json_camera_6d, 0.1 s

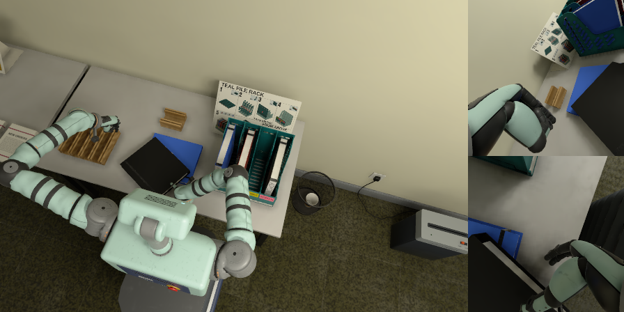R -282 163 1525, -62 -37 69, 30 71 64, 71, tips 12 -3 104, 18 81 105, 3 81 105. L -511 -111 1368, -5 43 90, -72 61 -33, 0, tips 17 -37 68, 15 -40 104, 6 -37 62. Base. Camera 1523, 5 -43 -90
{"right": {"position": [-0.282, 0.163, 1.525], "rotation": [0.725, -0.606, 0.328, 0.298, 0.705, 0.643], "gripper": 0.071, "thumb": [0.012, -0.003, 0.104], "index": [0.018, 0.081, 0.105], "middle": [0.003, 0.081, 0.105]}, "left": {"position": [-0.511, -0.111, 1.368], "rotation": [0.690, 0.666, -0.282, -0.722, 0.607, -0.333], "gripper": 0.000, "thumb": [0.017, -0.037, 0.068], "index": [0.015, -0.040, 0.104], "middle": [0.006, -0.037, 0.062]}, "base": [0.000, 0.000, 0.000]}

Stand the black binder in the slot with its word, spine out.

{"right": {"position": [-0.297, 0.148, 1.544], "rotation": [0.700, -0.628, 0.339, 0.311, 0.695, 0.648], "gripper": 0.067, "thumb": [0.012, 0.000, 0.104], "index": [0.018, 0.077, 0.105], "middle": [0.003, 0.078, 0.105]}, "left": {"position": [-0.511, -0.111, 1.368], "rotation": [0.690, 0.666, -0.282, -0.722, 0.607, -0.333], "gripper": 0.000, "thumb": [0.017, -0.037, 0.068], "index": [0.014, -0.041, 0.105], "middle": [0.006, -0.037, 0.062]}, "base": [0.000, 0.000, 0.000]}
